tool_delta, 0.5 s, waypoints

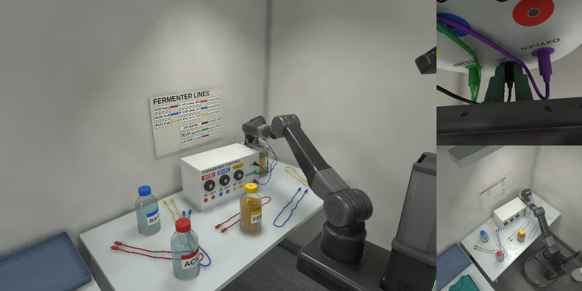R 199 559 1661, -11 70 71, -99 1 -17, 12. Base. Camera 1537, -1 33 94, 100 3 0

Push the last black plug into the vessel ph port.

R498500499500501500488 B500500500
